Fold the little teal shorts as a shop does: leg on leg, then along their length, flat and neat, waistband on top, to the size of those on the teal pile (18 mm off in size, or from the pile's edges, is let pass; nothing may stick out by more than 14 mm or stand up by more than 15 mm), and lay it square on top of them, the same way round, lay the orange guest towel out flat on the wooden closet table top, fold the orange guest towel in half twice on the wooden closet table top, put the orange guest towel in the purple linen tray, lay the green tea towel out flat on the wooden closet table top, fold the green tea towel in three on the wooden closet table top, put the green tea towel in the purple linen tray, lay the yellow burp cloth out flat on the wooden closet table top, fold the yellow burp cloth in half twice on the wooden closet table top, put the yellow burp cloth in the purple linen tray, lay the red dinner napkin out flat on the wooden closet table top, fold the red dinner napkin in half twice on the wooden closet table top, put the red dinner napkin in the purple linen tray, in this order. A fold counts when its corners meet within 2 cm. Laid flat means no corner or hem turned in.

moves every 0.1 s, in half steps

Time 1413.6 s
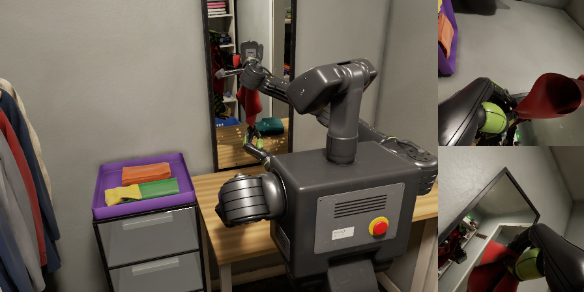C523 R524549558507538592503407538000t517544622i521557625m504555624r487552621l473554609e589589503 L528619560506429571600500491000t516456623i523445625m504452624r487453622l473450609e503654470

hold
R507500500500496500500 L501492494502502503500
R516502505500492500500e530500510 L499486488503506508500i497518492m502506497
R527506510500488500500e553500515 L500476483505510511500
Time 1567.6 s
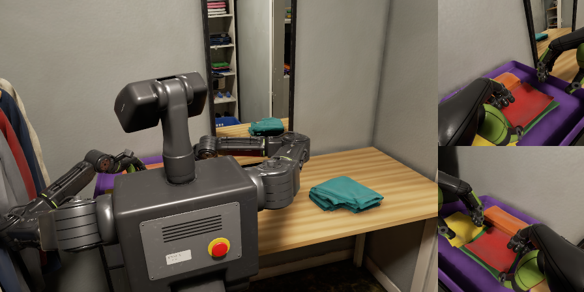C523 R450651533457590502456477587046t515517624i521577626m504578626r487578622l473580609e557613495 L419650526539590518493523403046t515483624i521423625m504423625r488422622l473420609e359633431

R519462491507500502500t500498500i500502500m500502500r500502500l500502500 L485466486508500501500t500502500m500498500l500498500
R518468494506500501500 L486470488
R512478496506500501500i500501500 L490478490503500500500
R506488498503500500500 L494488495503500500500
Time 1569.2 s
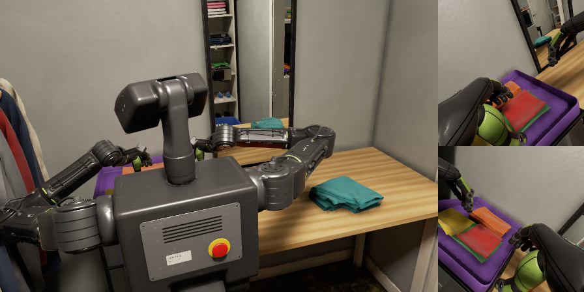C523 R470636522466593516457469585069t515505624i521589626m504589626r487590622l473589609e574605486 L428636513524593528494531405069t515495624i521411625m504411625r488410622l473410609e358627433

R538480474508504487500t500494500i500505500m500506500r500506500l499507497e518478484 L533478474502496513500t500506500i500494500m500495500r500494500l499494498
R534482475508504487500t500495500i500505500m500505500r500505500l499506497e515478487 L532480476503496515500t500505500i500495500m500495500r500495500l499494498
R528484477509504489500t500494500i500506500m500506500r500506500l500506497 L526482478503494515500t500506500i500494500m500494500r500494500l500493497
R525488479509504489500t500495500i500505500m500505500r500505500l500506497 L523488481502494513500t500505500i500495500m500495500r500495500l500495498
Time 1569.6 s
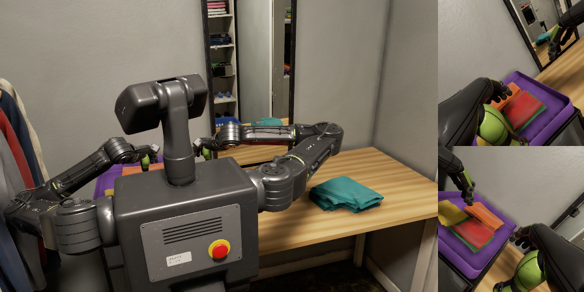C523 R478633517475594523457468584083t515498624i521596626m504596626r487597622l473593608e578602483 L435632508513594531495532405083t515502624i521404625m504404626r488404622l472403606e362625440

R517488485509504489500t500494500i500505500m500506500r500506500l500506497 L518488484504494512500t500506500i500495500m500494500r500494500l500495498
R511492487507504490500t500495500i500504500m500506500r500505500l499506497 L512492486504496512500t500505500i500496500m500494500r500495500l500496498
R503494490506504491500i500503500l499506497 L506494491503496510500i500497500r500496500
R499496496505502494500l499506497 L502496496501496509500t500502500i500498500
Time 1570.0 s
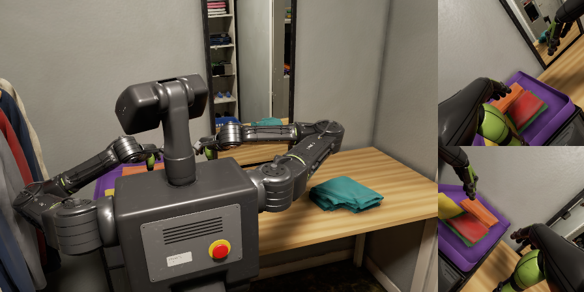C523 R481631515482594529457466584096t515491624i521602625m504603626r487603622l474596606e577600484 L437631506504594534496534406096t515508624i521398625m504397626r488397622l472398604e366622445

R498498497t500499500l499506497
hold
hold
hold
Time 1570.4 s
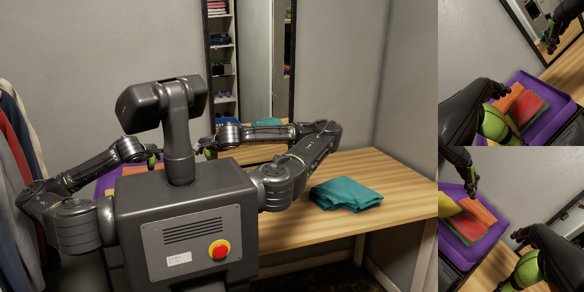C523 R481631515484594530457465583096t515490624i521603625m504604626r487603622l473599605e577600484 L437631506502594534496534406096t515510624i521398625m504397626r488396622l472398603e366622446

hold
hold
hold
hold
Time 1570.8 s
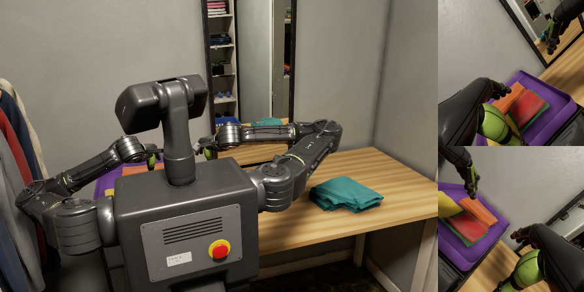C523 R481631515484594530456466583096t515490624i521603625m504604626r487603622l473600605e577600484 L437631506502594534496534406096t515510624i521398625m504397626r488396622l472398603e366622446

hold
L499500498
hold
hold
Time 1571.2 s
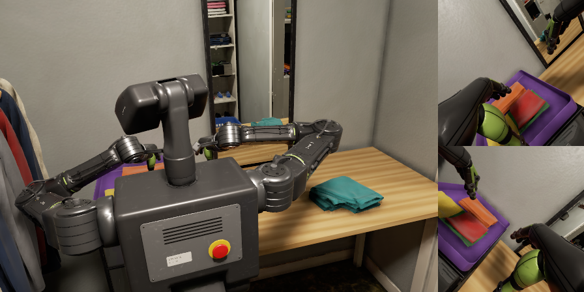C523 R481631515484594530456466583096t515490624i521603625m504604626r487603622l473600605e577600484 L437631506502594534496534406096t515510624i521398625m504397626r488396622l472398603e366622446

hold
hold
hold
hold
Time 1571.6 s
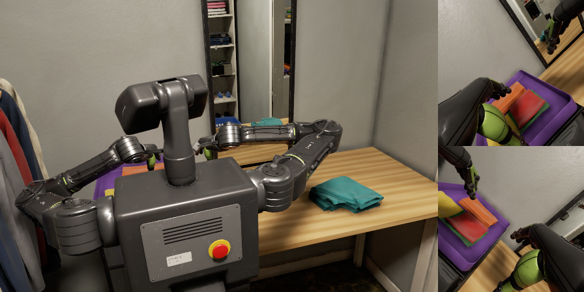C523 R481631515484594530456466583096t515490624i521603625m504604626r487603622l473600605e577600484 L437631506502594534496534406096t515510624i521398625m504397626r488396622l472398603e366622446

hold
hold
hold
hold
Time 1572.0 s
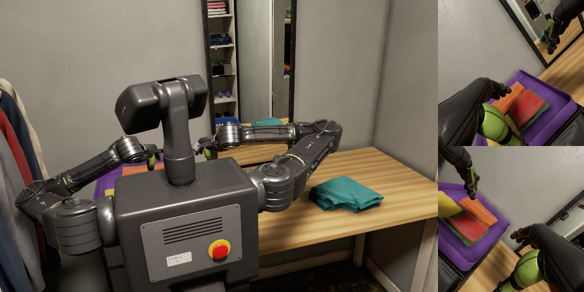C523 R481631515484594530456466583096t515490624i521603625m504604626r487603622l473600605e577600484 L437631506502594534496534406096t515510624i521398625m504397626r488396622l472398603e366622446

done
